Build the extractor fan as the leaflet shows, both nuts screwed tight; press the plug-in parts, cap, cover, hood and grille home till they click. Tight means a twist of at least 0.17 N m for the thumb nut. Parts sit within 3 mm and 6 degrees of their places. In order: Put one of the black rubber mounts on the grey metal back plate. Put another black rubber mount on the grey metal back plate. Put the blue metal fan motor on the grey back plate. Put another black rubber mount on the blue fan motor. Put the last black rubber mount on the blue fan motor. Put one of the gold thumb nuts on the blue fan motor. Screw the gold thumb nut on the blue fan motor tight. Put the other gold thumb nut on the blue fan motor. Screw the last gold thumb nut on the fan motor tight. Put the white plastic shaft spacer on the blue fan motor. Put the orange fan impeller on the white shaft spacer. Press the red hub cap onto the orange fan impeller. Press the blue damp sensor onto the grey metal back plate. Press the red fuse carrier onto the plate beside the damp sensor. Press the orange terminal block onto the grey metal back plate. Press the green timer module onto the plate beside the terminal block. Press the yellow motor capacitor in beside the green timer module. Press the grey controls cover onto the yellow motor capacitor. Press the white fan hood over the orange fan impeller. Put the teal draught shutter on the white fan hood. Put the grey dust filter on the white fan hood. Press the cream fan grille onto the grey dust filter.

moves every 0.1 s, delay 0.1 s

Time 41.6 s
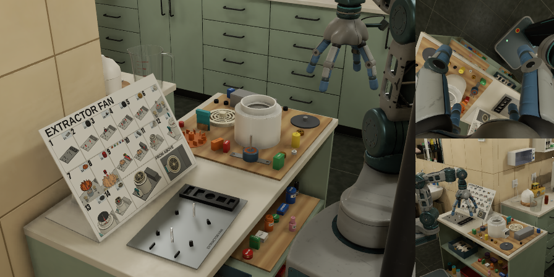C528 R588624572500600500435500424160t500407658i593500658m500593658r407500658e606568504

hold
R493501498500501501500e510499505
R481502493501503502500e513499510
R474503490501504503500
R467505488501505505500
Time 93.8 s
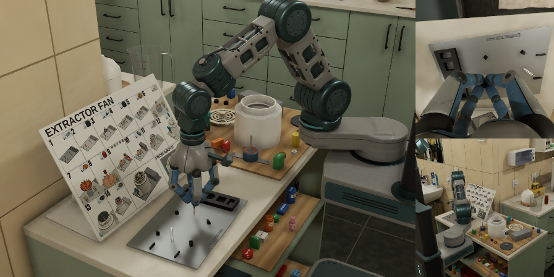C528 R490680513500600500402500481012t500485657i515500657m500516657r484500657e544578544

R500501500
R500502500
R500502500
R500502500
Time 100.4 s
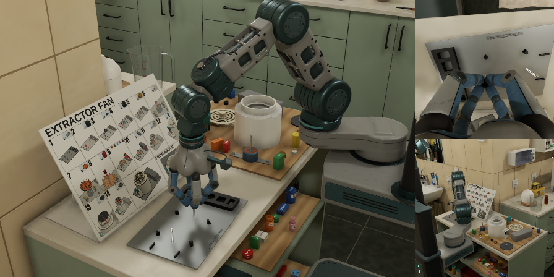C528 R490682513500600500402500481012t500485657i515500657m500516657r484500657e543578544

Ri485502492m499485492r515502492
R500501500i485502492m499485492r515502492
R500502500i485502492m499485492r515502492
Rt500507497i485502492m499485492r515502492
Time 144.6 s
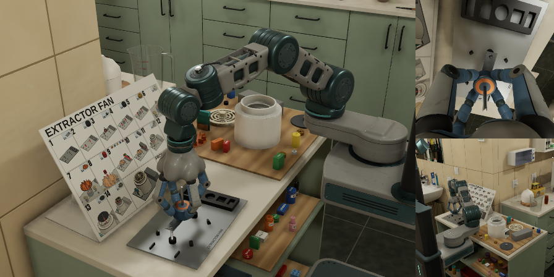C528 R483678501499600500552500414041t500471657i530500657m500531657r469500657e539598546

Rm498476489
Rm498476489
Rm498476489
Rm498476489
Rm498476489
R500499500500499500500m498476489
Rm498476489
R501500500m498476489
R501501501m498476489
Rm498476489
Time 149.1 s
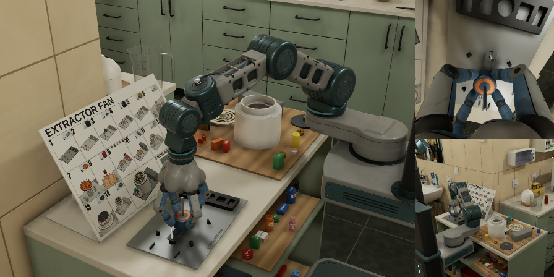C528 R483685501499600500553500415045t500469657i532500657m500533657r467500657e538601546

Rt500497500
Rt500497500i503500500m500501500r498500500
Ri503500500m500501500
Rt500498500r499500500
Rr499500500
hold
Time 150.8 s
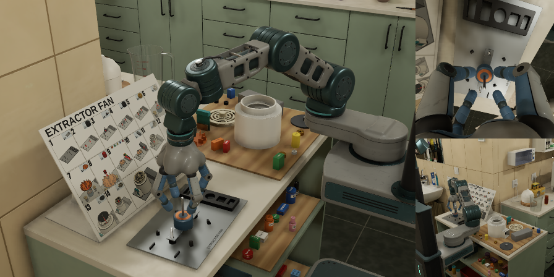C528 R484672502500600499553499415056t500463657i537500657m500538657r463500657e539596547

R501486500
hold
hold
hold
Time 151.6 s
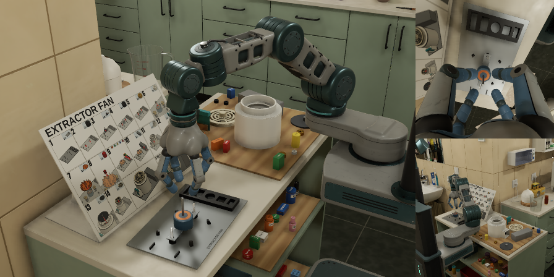C528 R487664508500600499553500415041t500471657i530500658m500531657r470500658e543591553

R518492536500500500500t500507497i488500495m500489495r512500495e523488529
R518492538t500502500i497500499m500497500r503500499
R519493541500502500500t500507498i490500496m500491497r510500496
R519494544501503499500t500509496i486500493m500486494r514500493
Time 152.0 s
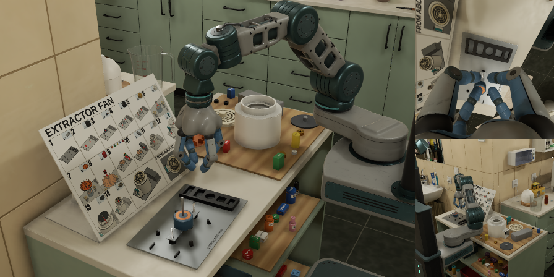C528 R494660524499600499552500415025t500478656i520500655m500521655r480500655e554584565

R520494547501503499500t500499501i501500501m500501501r499500501
R520495547500503499500t500494503i509500505m500508504r490500505
R520495547500503499500i512500506m500510505r488500506
R520495547501504499500
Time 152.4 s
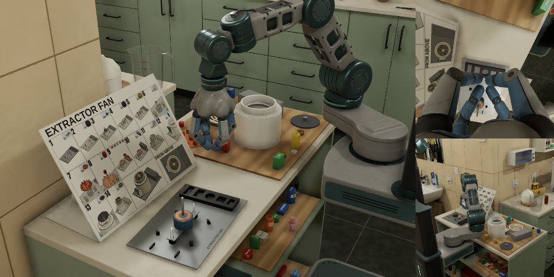C528 R503658544499600499549500413021t500479656i517500655m500519655r483500655e566578578

R521496547501504499500
R520496547500503499500
R520495546500503499500
R519495546501503499500
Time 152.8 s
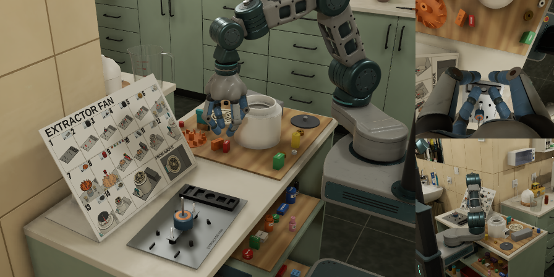C528 R512656564500600499544500410028t500476657i524500657m500524657r476500657e578573588

R514496547501503500500
R507498548500503500500e515501514
R504499548500503499500
R504499548
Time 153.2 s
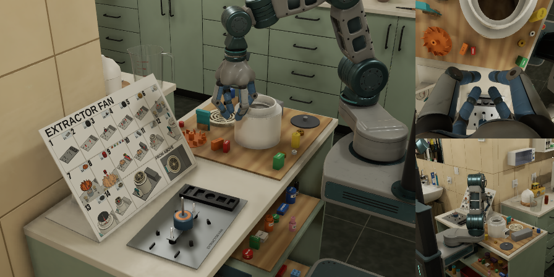C528 R518654584500600500540500408028t500476657i524500658m500524657r476500658e587572595

R503499548501502500500
R503499548501503500500
R504499548500503500500
R504499547500502500500
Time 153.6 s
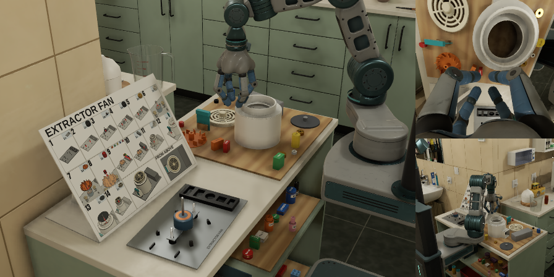C528 R519654605500600500537500407028t500476657i524500658m500524657r476500658e589572601

R504500548501502500500
R503500549501503500500
R504499549
R504500548500502500500
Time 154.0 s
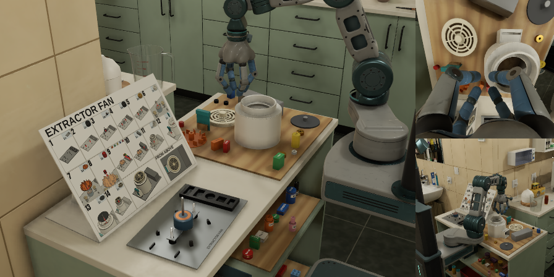C528 R521654626500600500533499406028t500476657i524500658m500524657r476500658e589574607

R499504547501502501500e491512519
R493510547501502501500
R491513547
R490512546501501500500
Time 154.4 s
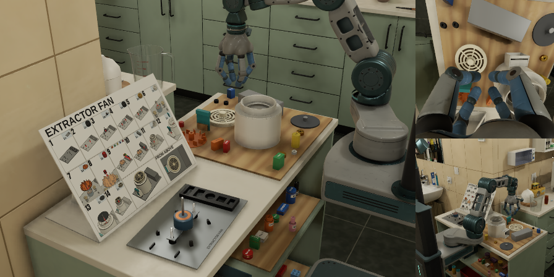C528 R521655647500600499531499405028t500476657i524500658m500524657r476500658e585579616

R489512546501501500500
R489512546
R489513546501502500500
R489512543
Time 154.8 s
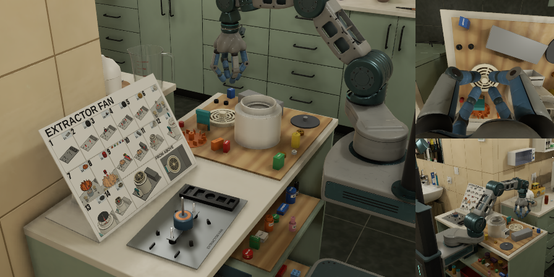C528 R517661667501600499530499405028t500476657i524500658m500524657r476500658e575587627

R491512531
R493512520
R493511514
R493510512
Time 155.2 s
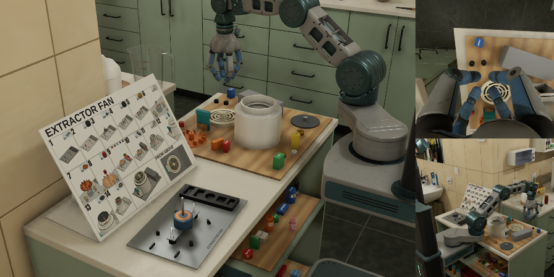C528 R513666681501600499528499404028t500476657i524500658m500524657r476500658e567596635

R496507508
hold
hold
hold
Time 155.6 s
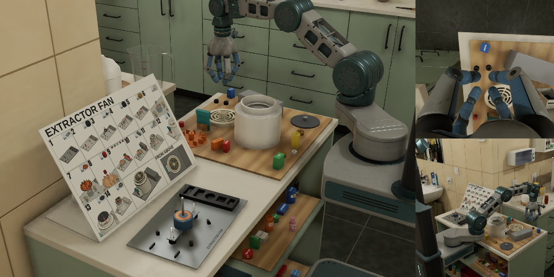C528 R511669685501600500528500404028t500476657i524500658m500524657r476500658e565599636

R499500500
hold
R500500500
hold
R501501500
R502510499
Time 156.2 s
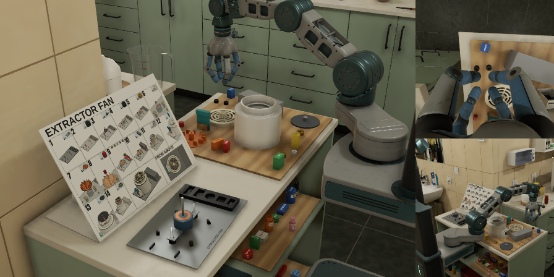C528 R511669685500600500528500404028t500476657i524500658m500524657r476500658e565599636

R504519498
R505524498499500501500
R505524497
R506524497e506506502
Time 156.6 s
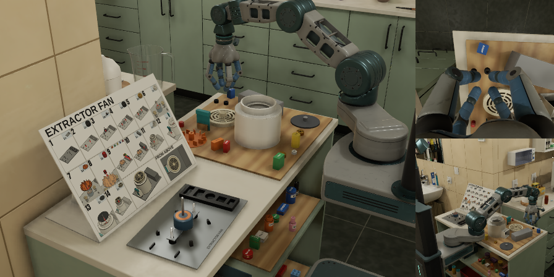C528 R513677684500600500528500404028t500476657i524500658m500524657r476500658e566600637

R505523496
R503518498
R501511500
R500508500
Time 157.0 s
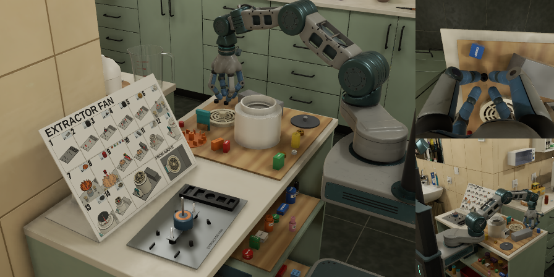C528 R515686683500600499528500404028t500476657i524500658m500524657r476500658e568602638

R501507500
R500504500
hold
hold
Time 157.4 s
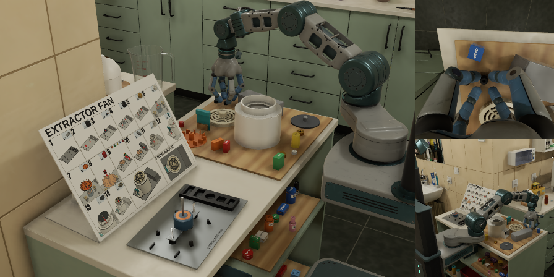C528 R515688683500600499528499404028t500476657i524500658m500524657r476500658e567603638

R500500500
hold
R500501500
R500502500
R500503501
R500503501501500500500
R500502501
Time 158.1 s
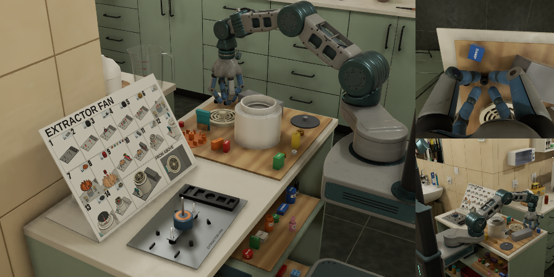C528 R515689683500600499528500404028t500476657i524500658m500524657r476500658e567604638

R500502500
R500502500
R500502500
R500502500
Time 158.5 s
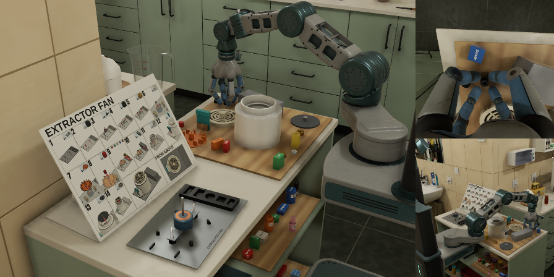C528 R515690683500600500528500404028t500476657i524500658m500524657r476500658e567604638

R500502500
hold
R500501500
R500502500
hold
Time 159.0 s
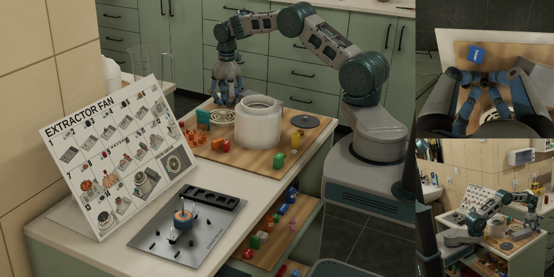C528 R515691683500600500528500404028t500476657i524500657m500524657r476500658e567604638

R500500500
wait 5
Rt500504500i496500500m500496500r505500500
Rt500505500i495500500
Rt500505500i495500500m500495500r505500500
Rt500505500i495500500m500495500r505500500
Rt500505500i495500500m500496500r505500500
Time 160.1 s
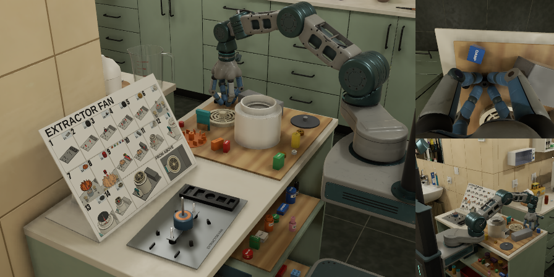C528 R515691683500600500528500404020t500481657i520500657m500520657r481500658e567604638

Rt500505500i495500500m500495500r505500500
Rt500501499i498500499m500498499r502500499
Rt500504497i492500496m500492496r508500496
Rt500508495i487500492m500487492r514500492
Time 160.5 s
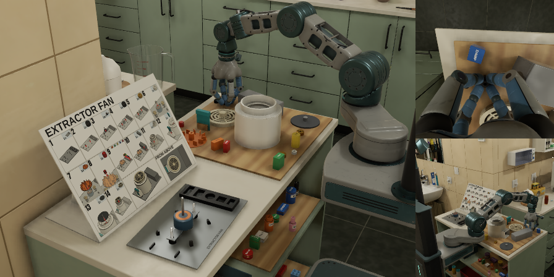C528 R515690683500600500528500404015t500484658i517500658m500517658r483500658e567604638

Rt500510495i485500492m500485492r516500492
hold
Rr515500492
hold
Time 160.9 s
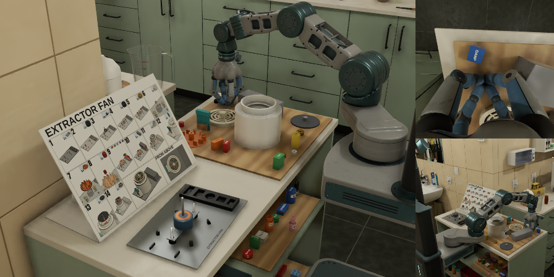C528 R515691683500600500528500404012t500485657i516500657m500516657r485500657e567604638

hold
R500496500
R500492501
R500490501
R500490500500500499500
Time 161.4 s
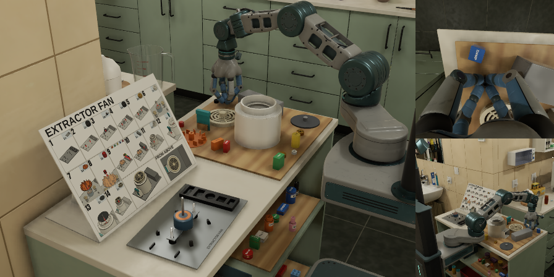C528 R515689684499600500528501404012t500485657i516500657m500516657r485500657e567603638

R501490499
R500489499
R502483498
R502475495
